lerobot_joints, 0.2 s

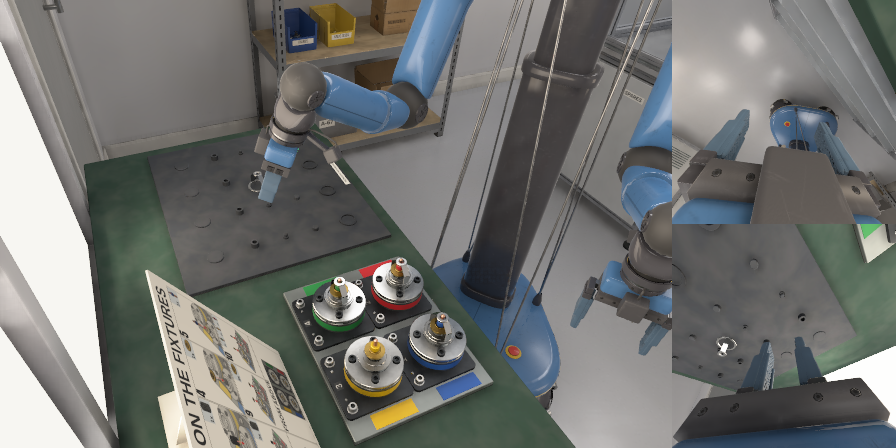R joints 14 19 104 -15 -110 46, 534 -389 125, 12 -28 -95, 92 39 0, 31. L joints 4 9 105 0 -114 -4, 477 241 46, 0 0 -100, 0 -100 0, 94. Torso joints 725. Base. Camera 1133 81 704, -66 -36 -66, -49 87 2
{"right_j1.pos": 14.5, "right_j2.pos": 18.9, "right_j3.pos": 103.7, "right_j4.pos": -15.1, "right_j5.pos": -110.5, "right_j6.pos": 45.6, "right_grip.pos": 33, "left_j1.pos": 3.6, "left_j2.pos": 8.7, "left_j3.pos": 105.0, "left_j4.pos": 0.0, "left_j5.pos": -113.8, "left_j6.pos": -3.6, "left_grip.pos": 100, "t1.pos": 724.8, "forward.pos": 0.0, "left.pos": 0.0, "turn_left.pos": 0.0}

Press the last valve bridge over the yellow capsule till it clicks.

{"right_j1.pos": 20.3, "right_j2.pos": 16.6, "right_j3.pos": 104.8, "right_j4.pos": -17.8, "right_j5.pos": -110.7, "right_j6.pos": 52.2, "right_grip.pos": 33, "left_j1.pos": 3.6, "left_j2.pos": 8.8, "left_j3.pos": 104.9, "left_j4.pos": 0.0, "left_j5.pos": -113.7, "left_j6.pos": -3.6, "left_grip.pos": 100, "t1.pos": 724.8, "forward.pos": 0.0, "left.pos": 0.0, "turn_left.pos": 0.0}
